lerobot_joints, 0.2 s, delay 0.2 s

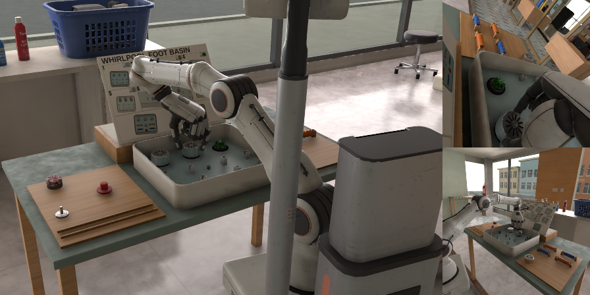R joints -20 48 51 -81 142 80, 671 106 52, -2 -3 -100, -47 -88 3, 32, tips 21 30 177, 21 103 178, 9 64 89, -15 61 79, -31 60 72. Torso joints 347. Base. Camera -795 582 754, 84 -34 -42, -36 -93 2
{"j1.pos": -19.9, "j2.pos": 48.0, "j3.pos": 51.1, "j4.pos": -81.5, "j5.pos": 141.9, "j6.pos": 80.3, "grip.pos": 24, "thumb_x.pos": 21.3, "thumb_y.pos": 29.9, "thumb_z.pos": 176.9, "index_x.pos": 21.2, "index_y.pos": 102.7, "index_z.pos": 178.0, "middle_x.pos": 9.2, "middle_y.pos": 64.5, "middle_z.pos": 88.8, "ring_x.pos": -14.7, "ring_y.pos": 61.2, "ring_z.pos": 79.4, "little_x.pos": -31.4, "little_y.pos": 59.8, "little_z.pos": 72.4, "t1.pos": 346.9, "forward.pos": 0.0, "left.pos": 0.0, "turn_left.pos": 0.0}

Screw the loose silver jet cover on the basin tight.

{"j1.pos": -22.7, "j2.pos": 34.1, "j3.pos": 72.0, "j4.pos": -71.4, "j5.pos": 110.5, "j6.pos": 81.2, "grip.pos": 27, "thumb_x.pos": 21.1, "thumb_y.pos": 26.4, "thumb_z.pos": 177.2, "index_x.pos": 21.4, "index_y.pos": 106.4, "index_z.pos": 177.9, "middle_x.pos": 9.2, "middle_y.pos": 64.5, "middle_z.pos": 88.7, "ring_x.pos": -15.0, "ring_y.pos": 61.7, "ring_z.pos": 79.0, "little_x.pos": -30.7, "little_y.pos": 59.7, "little_z.pos": 72.4, "t1.pos": 347.0, "forward.pos": 0.0, "left.pos": 0.0, "turn_left.pos": 0.0}
